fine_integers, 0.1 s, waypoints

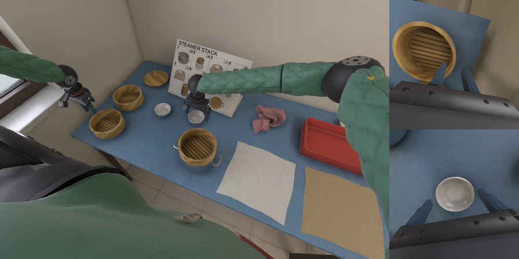R 665 274 37, 0 0 -100, 1 100 0, 110. L 421 747 97, 0 0 -100, 1 100 0, 37. Base. Head 25 55. Camera 127 41 753, 51 24 -82, 42 -91 0
66514,27367,3692,138,31394,-28,11000,42065,74709,9692,-162,-31399,-16,3714,0,0,0,4350,9588

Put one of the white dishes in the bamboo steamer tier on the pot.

66588,27246,1469,1,31420,19,11000,42103,74740,9643,-84,-31402,5,3714,37,2,2,4213,9595
